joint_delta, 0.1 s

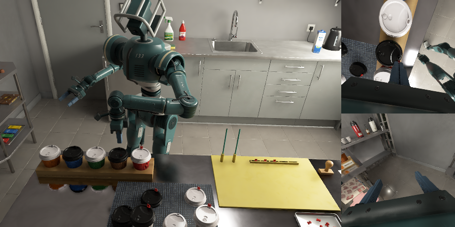R joints -49 35 20 132 10 -20 29, 362 -371 84, 93 0 -37, 0 -100 0, 89. L joints 73 55 -70 105 -98 99 -3, 453 267 162, 0 0 -100, -77 -64 0, 1. Torso joints 503. Base. Camera 1051 1059 898, -66 -55 -52, -65 76 3

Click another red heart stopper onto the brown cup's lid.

L496500498500496495502499 B500500500
